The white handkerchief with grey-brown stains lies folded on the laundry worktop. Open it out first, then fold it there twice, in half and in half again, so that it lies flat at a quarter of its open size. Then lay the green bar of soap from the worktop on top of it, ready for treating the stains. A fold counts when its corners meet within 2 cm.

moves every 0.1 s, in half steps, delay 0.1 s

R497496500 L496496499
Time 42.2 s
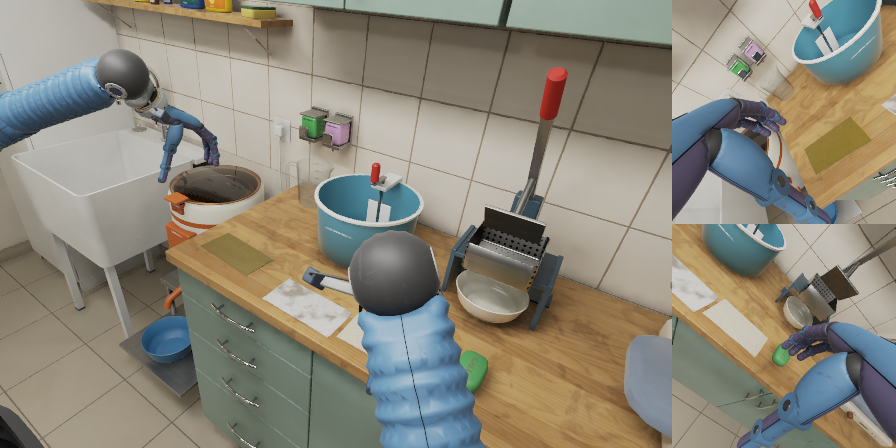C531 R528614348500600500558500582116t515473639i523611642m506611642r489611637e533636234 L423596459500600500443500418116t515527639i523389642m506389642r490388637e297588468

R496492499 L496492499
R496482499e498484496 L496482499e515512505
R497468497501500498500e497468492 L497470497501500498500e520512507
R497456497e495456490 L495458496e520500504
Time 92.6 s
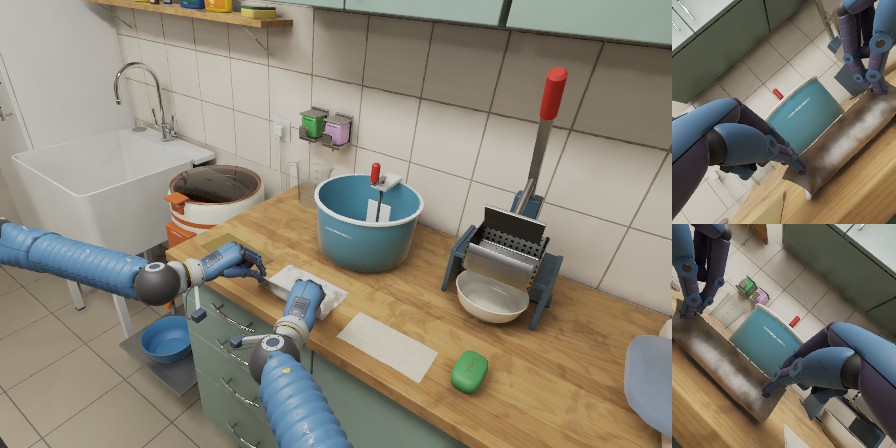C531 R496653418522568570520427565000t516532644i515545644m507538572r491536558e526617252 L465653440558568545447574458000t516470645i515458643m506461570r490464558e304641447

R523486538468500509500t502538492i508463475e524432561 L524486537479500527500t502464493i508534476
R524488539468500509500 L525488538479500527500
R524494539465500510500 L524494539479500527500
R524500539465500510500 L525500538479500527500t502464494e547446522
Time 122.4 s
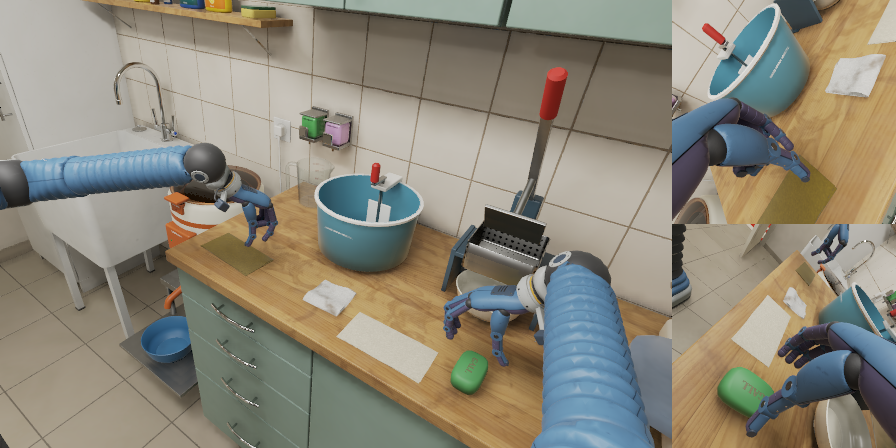C531 R578646383500600501422500562089t515490641i523593642m506593642r490594637e535582267 L459641458500600500413500450013t516479644i515436642m506466580r491468571e317612460

R500522497
hold
hold
hold
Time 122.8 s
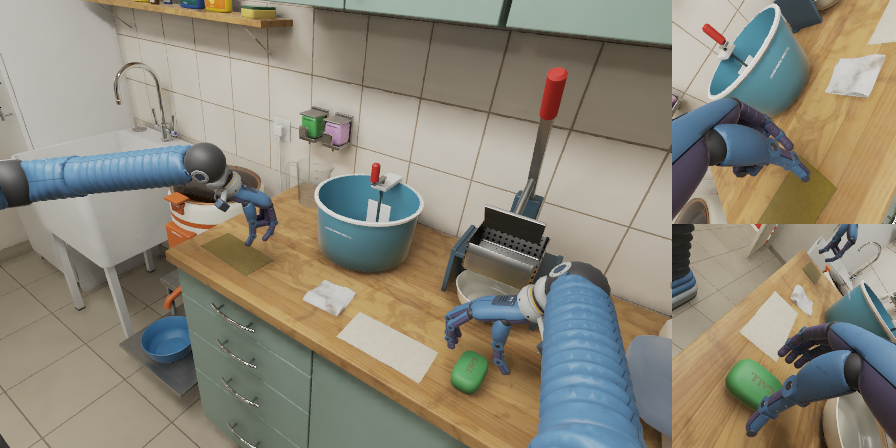C531 R579650382500600500421500561088t515490641i523593642m506593642r490594637e535584268 L459640458500600500413500450013t516479644i515436642m506466580r491468571e317612460

R497496500
R497512500
R498536499
R498556499
R498560499e494526519 Lt499503498
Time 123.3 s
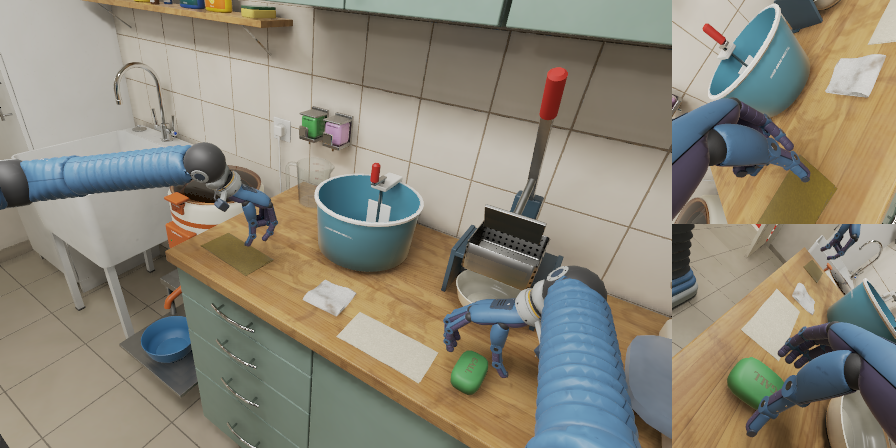C531 R579654382500600500421500562088t515490641i523593642m506593642r490594637e534586269 L459640458500600500413500450013t516479644i515436642m506466580r491468571e317612460

R497546497e497518519
R497518500
hold
hold
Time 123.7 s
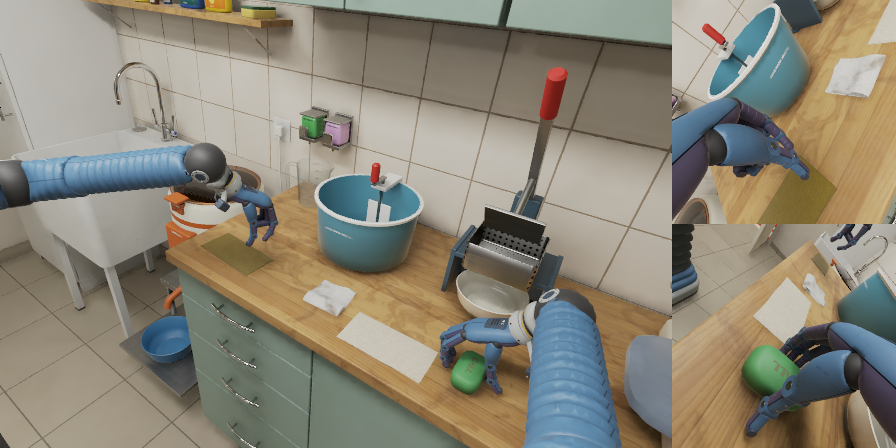C531 R579665382500600500421500562089t515490641i523593642m506593642r490594637e534589270 L459641458500600500413500450011t517477644i515436642m506466580r491468571e317612460

hold
hold
R498496499t500502500i500499500m500498500r500498500 L498498499
Rt500505500i500495500m500495500r500495500
Rm500495500r500495500
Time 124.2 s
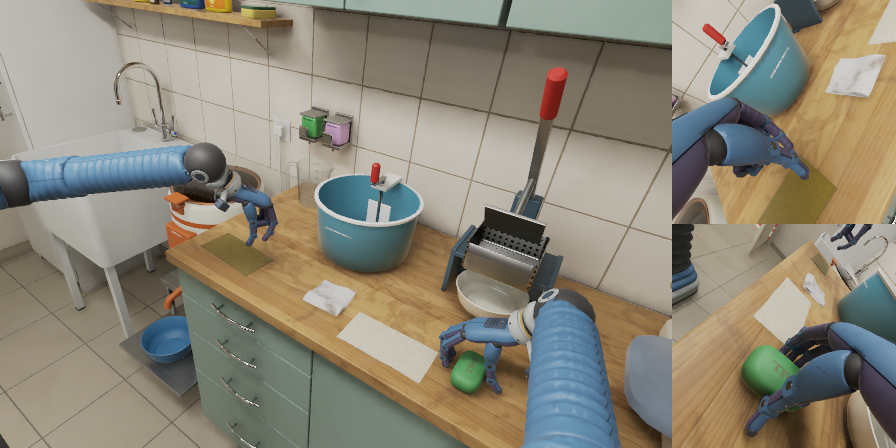C531 R579664382500600500421500562088t515490641i523593642m506593642r490593637e534589270 L459641458500600500413500450010t517476644i515436642m506466581r491468571e317612460

Rt500505501i500495500m500495500r500495500
Rt500505501i500495500m500495500r500495500
Rt500505501i500495500m500495500r500495500
Rt499500500i500495500m500495500r500495500
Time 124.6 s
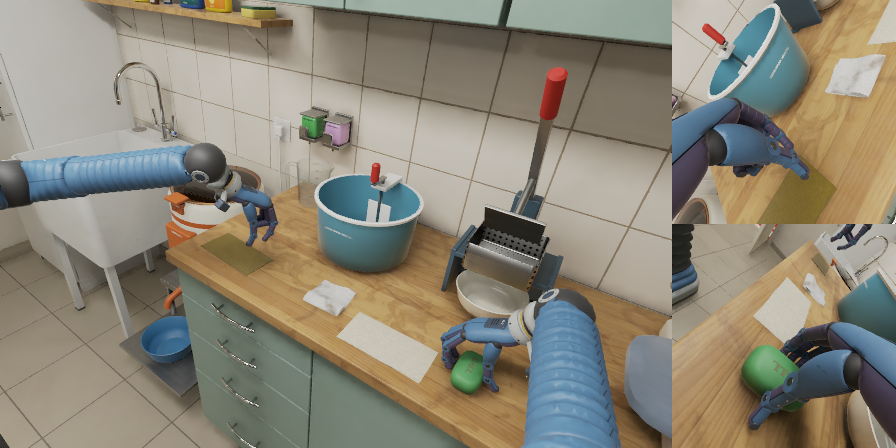C531 R579664382500600500421500562075t515497642i523586642m506586642r490587637e534589270 L459641458500600500413500450010t517476644i515436642m506466581r491468571e317612460

Rt500498500i500495500m500495500r500495500
Ri500495500m500495500r500495500
Ri500495500m500495500r500495500
Ri500499500m500495500r500495500
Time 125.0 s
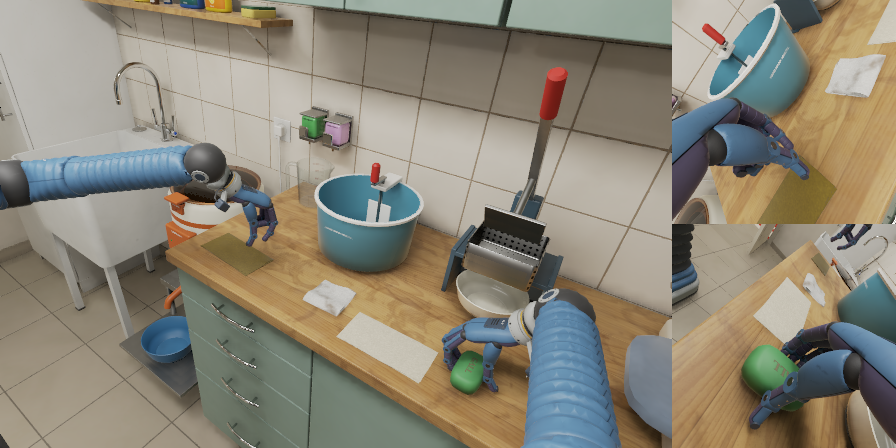C531 R579664382500600500421500562069t515497642i523580642m506580642r490580637e534589270 L459641458500600500413500450010t517476644i515436642m506466581r491468571e317612460

Rt500507501i500497499m500499499r500496500 Lt499505499
Rt500522504i499490498m500497499
Rt500535504i499482496m500493498r500496499
Rt500536503i498480495m500490497r500494499
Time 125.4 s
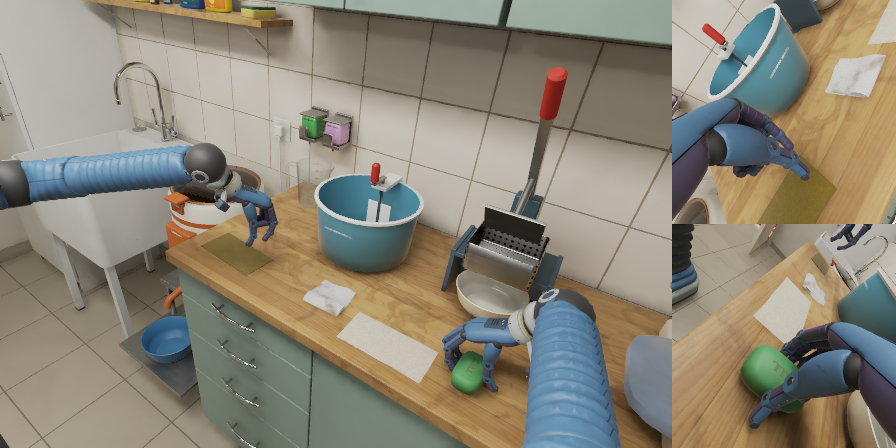C531 R579664382500600500421500562064t515499643i523578642m506578642r490577638e534589270 L459641458500600500413500450012t517478644i515436642m506466581r491468571e317612460

Rt501534501i498477494m500486496
Rt501532501i498476494
Rr500492498
hold
R496492499
R496474499
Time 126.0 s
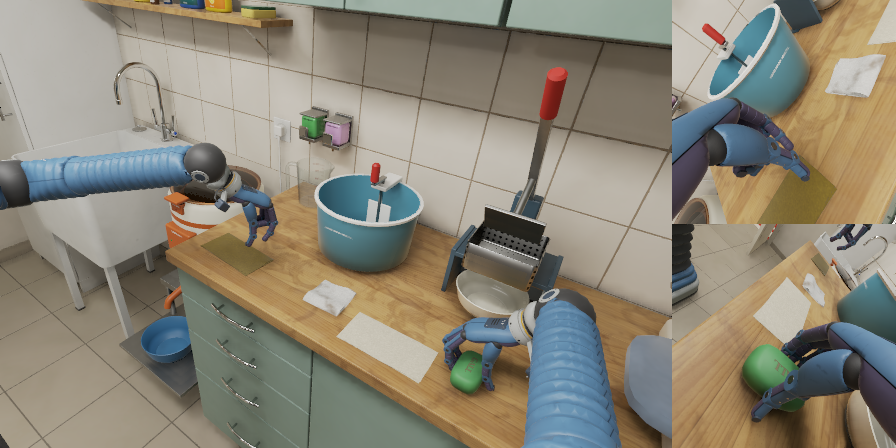C531 R579664382500600500421500562060t515504644i523578642m506578642r489577638e534589270 L459641458500600500413500450012t517478644i515436642m506466581r491468571e317612460

R496450502
R488430508
R473428516
R451450532500498500500e501484517
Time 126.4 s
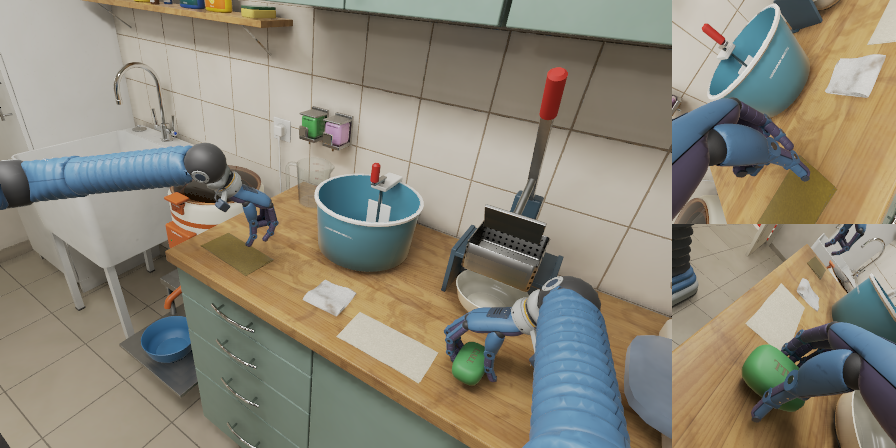C531 R578656383500600500421500562060t515504644i523578642m505578642r489577638e534586269 L459641458500600500413500450012t517478644i515436642m506466581r491468571e317612460

R432476547e501494530
R426492555500496500500e498504536
R426494555e497508534
R424494554502496501500t500531502e497506537
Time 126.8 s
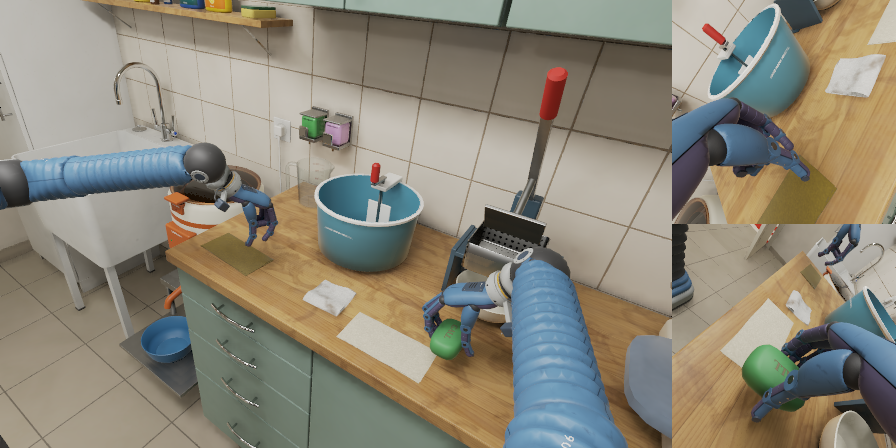C531 R566650392501600500420501560060t515504644i523578642m505578642r489577638e534584271 L459641458500600500413500450012t517478644i515436642m506466581r491468571e317612460

R423492552e497506540
R424492551500496500500e496506541
R426492552500496500500e495506546
R424492554e493508547
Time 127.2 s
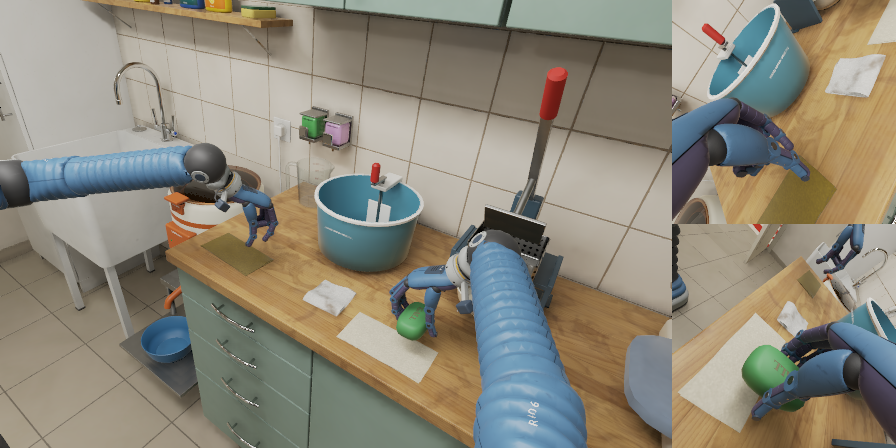C531 R550650403500600500419500558058t515505645i523578642m505578642r489577638e534584277 L459641458500600500413500450012t517478644i515436642m506466581r491468571e317612460

R426494555502498501500e492508549
R424494554502496501500e491508550
R426494552500496500500e489508552
R426494552500496500500e488508556
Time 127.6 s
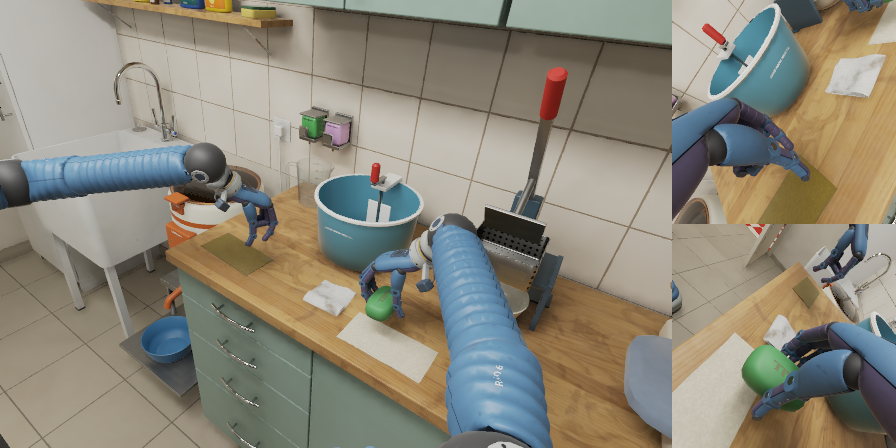C531 R535650415500600500417500556058t515505645i523578642m505578642r489577638e533585286 L459641458500600500413500450012t517478644i515436642m506466581r491468571e317612460

R424494554501496498500e488502556
R426494552501496498500
R426494552500496500500
R430500550502496501500t499529501m500487497
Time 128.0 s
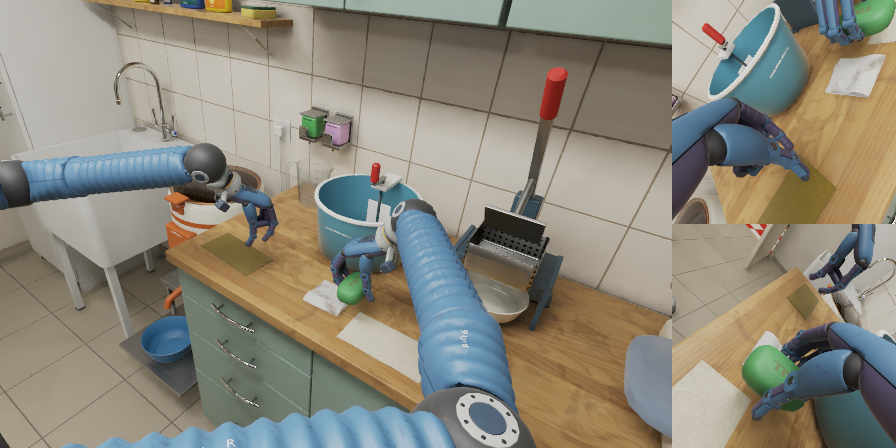C531 R519650427500600500416501554058t515505645i523578642m505578642r489577638e531585296 L459641458500600500413500450012t517478644i515436642m506466581r491468571e317612460

R435514544e481512555
R458530527
R482532508
R497524497
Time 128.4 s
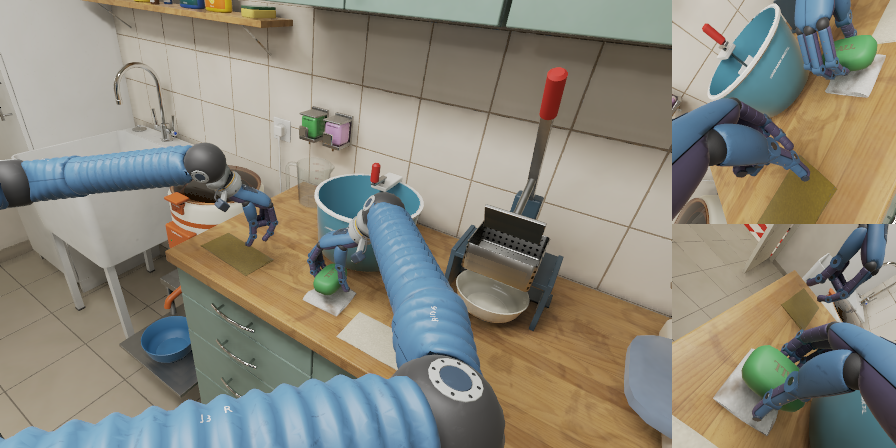C531 R507653436500600500415500552058t514505645i523578642m505578643r489577638e528587306 L459640458500600500413500450012t517478644i515436642m506466581r491468571e317611460

hold
hold
Rt501528501i498477495
R497496500
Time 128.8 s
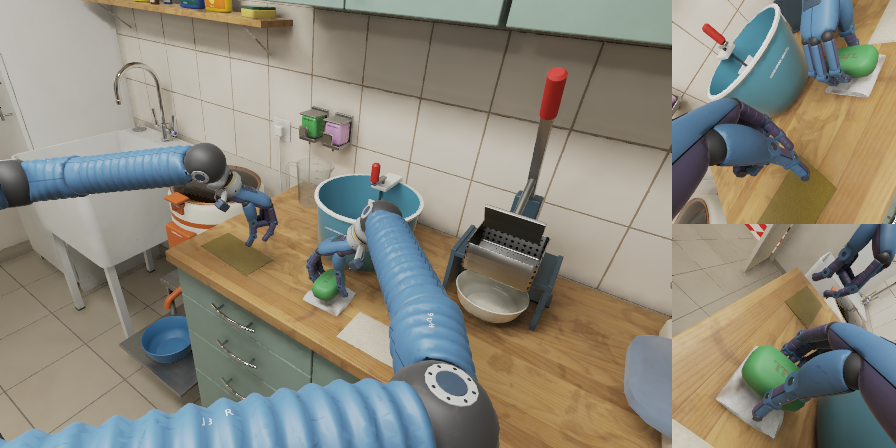C531 R507657436500600500415500552058t514505645i523578642m505578643r489577638e527589306 L459641458500600500413500450012t517478644i515436642m506466581r491468571e317612460

R497504500
R497512500
R498518499498498499500
R498516499
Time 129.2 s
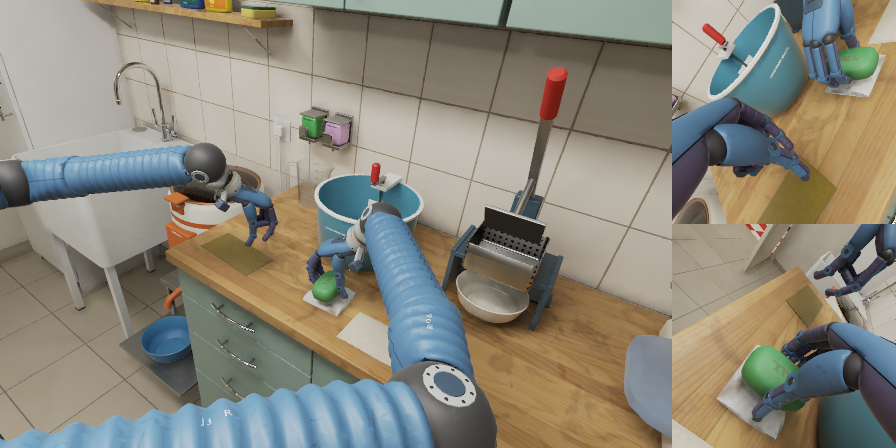C531 R507659437500600500415500552058t514505645i523577643m505578643r489577638e527590306 L459641458500600500413500450012t517478644i515436642m506466581r491468571e317612460

R496512499
R496506499
hold
R497498500t502534500i499479494m500488496r500495499
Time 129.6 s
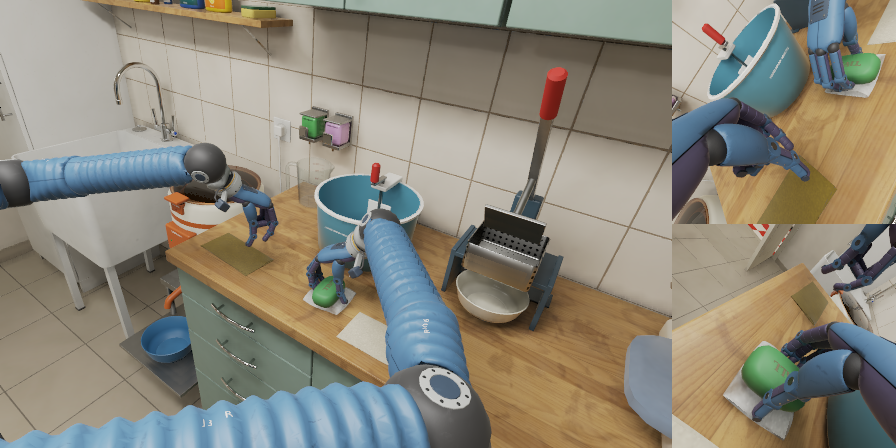C531 R507663436500600500414500552058t514505645i523577643m505578643r489577638e527592307 L459641458500600500413500450012t517478644i515436642m506466581r491468571e317612460

hold
hold
Rt502535501i498476494m500486496
Ri498476494
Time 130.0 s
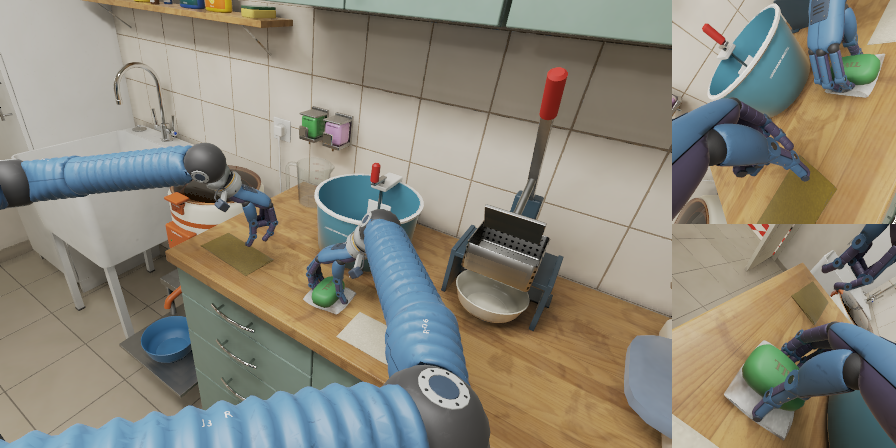C531 R507663436500600500414500552059t514505645i523579643m505579643r489578638e527592307 L459641458500600500413500450012t517478644i515436642m506466581r491468571e317612460

Rt501523502i499485497m501492498r500499499
Rt501500500i499501499m501505499r500508500
Rt501486497i500513499m500512499r500513500
Rt501483496i500513499m500513499r500513499
Rt500485496i500512500
Rt500495498i500504500m500503500
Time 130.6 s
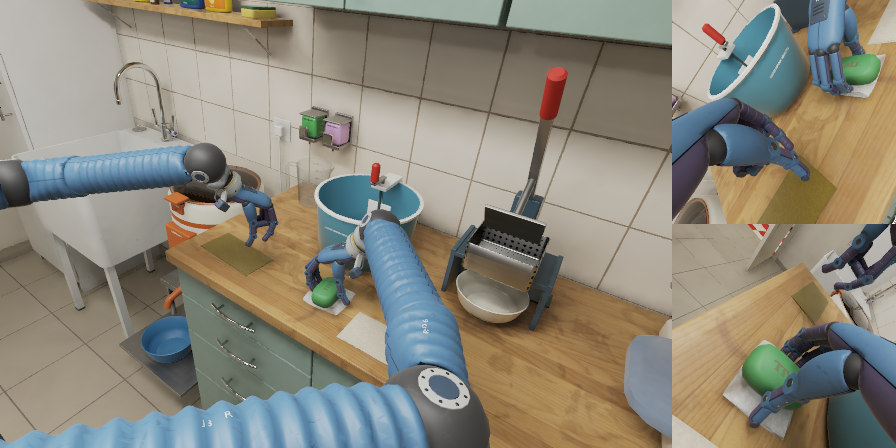C531 R507663436500600500414500552081t515494643i523590642m506590642r489591638e527592307 L459641458500600500413500450012t517478644i515436642m506466581r491468571e317612460

Ri500500501
Rt500502501i500499500
Ri500499500
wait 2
R497472500e499488507
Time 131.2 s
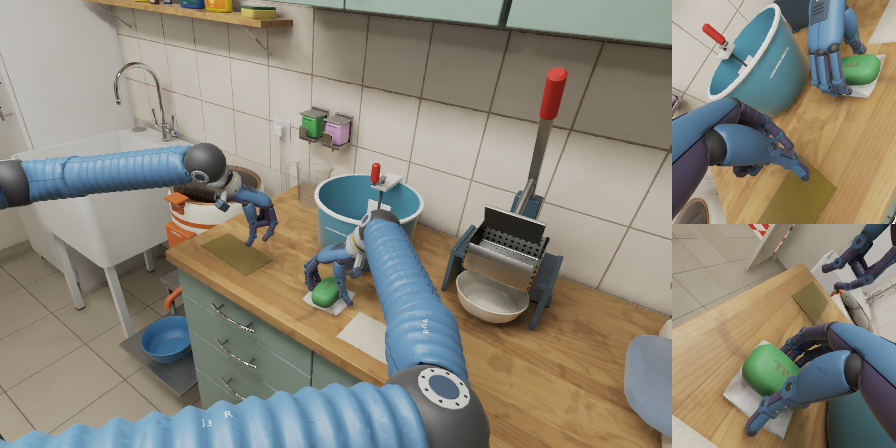C531 R507663436500600500414500552088t515490642i523593642m506593642r489594637e527592307 L459641458500600500413500450012t517478644i515436642m506466581r491468571e317612460

R497446497e503476503
R501422490e507468495
R508420478e509468487
R522430453
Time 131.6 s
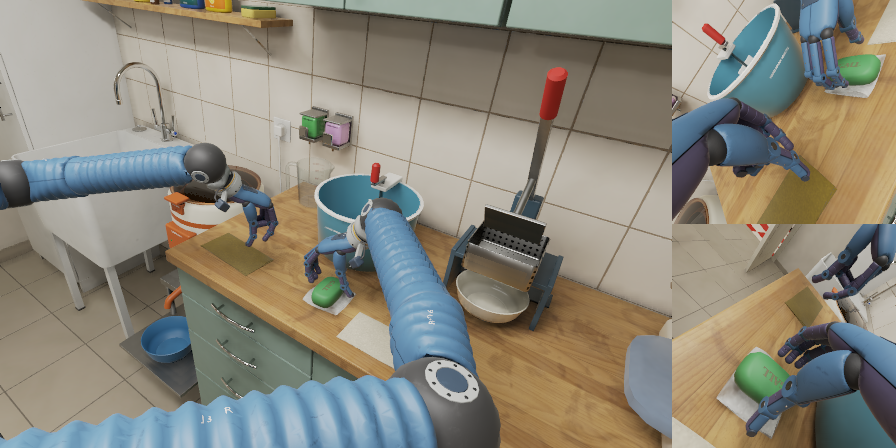C531 R507654436500600500414500551088t515490642i523593642m506593642r489594637e528587305 L459641458500600500413500450012t517478644i515436642m506466581r491468571e317612460

R532452430
R540464418 Lt498503499
R540466418e516484429
R540466418
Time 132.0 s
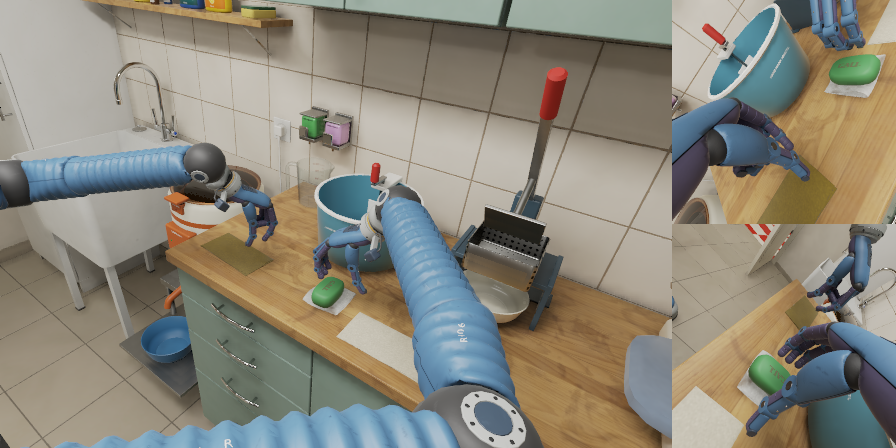C531 R514643423501600500414500551088t515490642i523593642m506593642r489594637e532582292 L459641458500600500413500450012t517478644i515436642m506466581r491468571e317612460

R538464422
R529470436
R520478456
R508486478
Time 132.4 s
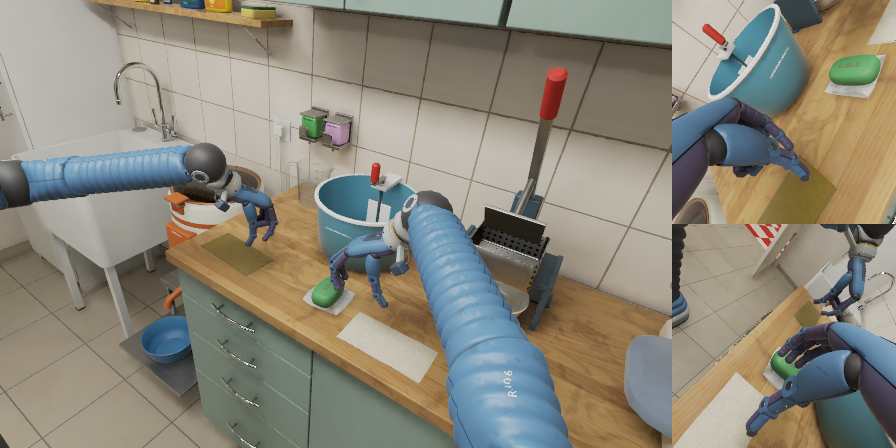C531 R522636406500600500414500552088t515490642i523593642m506593642r489594637e535579276 L459640458500600500413500450012t516478644i515436642m506466581r491468571e317612460

hold
hold
L496496499
R497496497
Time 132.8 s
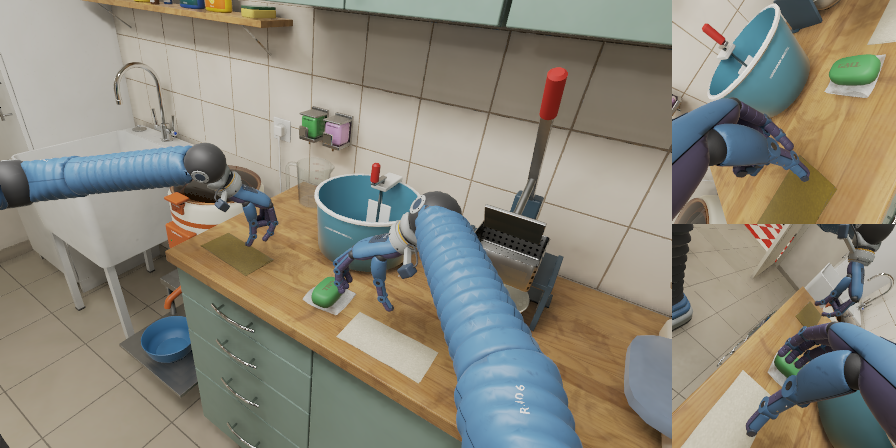C531 R524635404500600500414500552088t515490642i523593642m506593642r489594637e535579273 L459641458500600500413500450012t516478644i515436642m506466581r491468571e317612460

hold
hold
R497496500
hold
